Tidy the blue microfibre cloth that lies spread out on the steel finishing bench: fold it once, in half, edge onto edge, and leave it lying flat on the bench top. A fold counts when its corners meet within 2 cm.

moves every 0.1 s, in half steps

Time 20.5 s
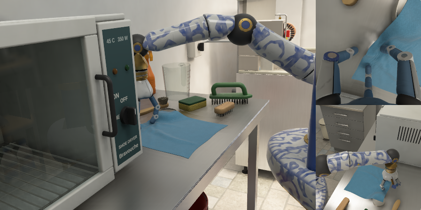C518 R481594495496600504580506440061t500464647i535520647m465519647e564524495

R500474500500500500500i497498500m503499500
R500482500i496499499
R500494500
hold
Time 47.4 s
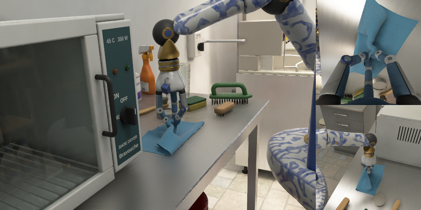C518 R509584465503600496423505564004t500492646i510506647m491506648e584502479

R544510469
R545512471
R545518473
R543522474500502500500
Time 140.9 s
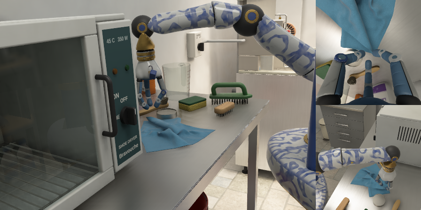C518 R492580500503600500405503530024t500481646i518510647m482510647e571516496

R537488463501504504500t500483500i513508500m487508500
R538494460t500482500i515509500m484509500
R539498456500502502500t500482500i516509500m484509500
R541502454t500482500i517509500m483509500
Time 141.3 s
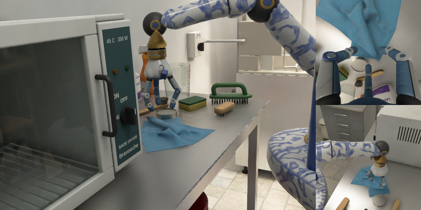C518 R499579492500600500405500532058t500462647i531518647m468519647e580507493

R541506454t500483500i517509500m484509500
R536512461t500483499i517510499m483509499
R528516469t500482499i516510499m484510499
R521526477t500484500i516510499m484510499
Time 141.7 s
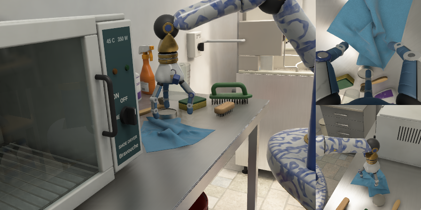C518 R507582482500600501405500532109t500437646i554531647m446531647e586502489

R517532484t500485501i516509500m484510500
R508522492t500489501i512507500m488507500
hold
Rt500494499m498501500
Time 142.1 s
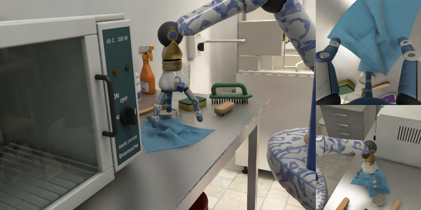C518 R509586480500600500405500532142t500421647i571541647m430541646e587501489

R500500502t500497499
hold
hold
R502514500
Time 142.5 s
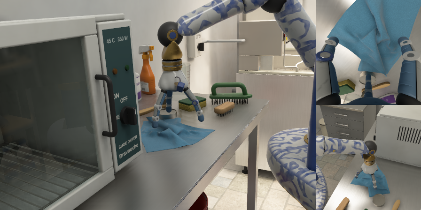C518 R509586480500600500405500532142t500418646i571541647m429541647e587501489

R502528502
R500532502
R500528502502500500500
R500520500
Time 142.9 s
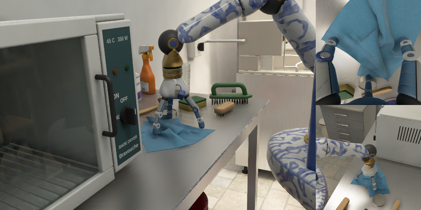C518 R509593480500600501405500532142t500418646i571541647m429541647e585503489

R500514500
hold
hold
hold
R500502500
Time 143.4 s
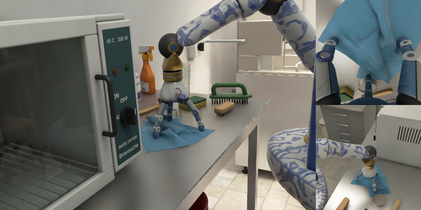C518 R509594480500600501405500532142t500418646i571541647m429541647e585503489

R500504500
R502504500
R502504500
R500506500
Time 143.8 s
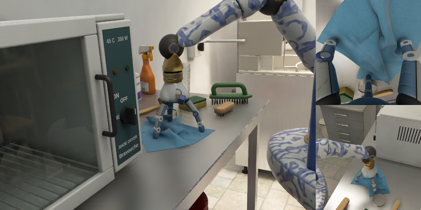C518 R510595480500600501405500532142t500418646i571542646m429541646e585503489

Ri500499500
R500504500
Ri499499500
R504504499t500501501
R507504496
R515504494m501499501
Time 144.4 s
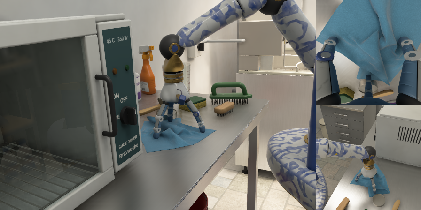C518 R510595480500600501405500532142t500417646i572542646m428542646e585503489

R521504491i499498501m501498501
R522504491i498498501
R522504491t500502500
R525504492m502498501
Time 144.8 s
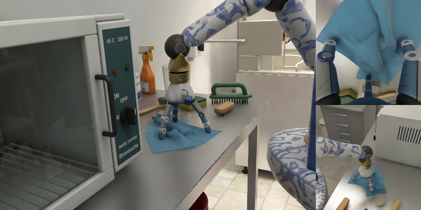C518 R514595478500600501405500532142t500418647i571541646m428542646e588501488

R525504492i498498501
R524504490m503498501
R522504491i498499502
R524504490
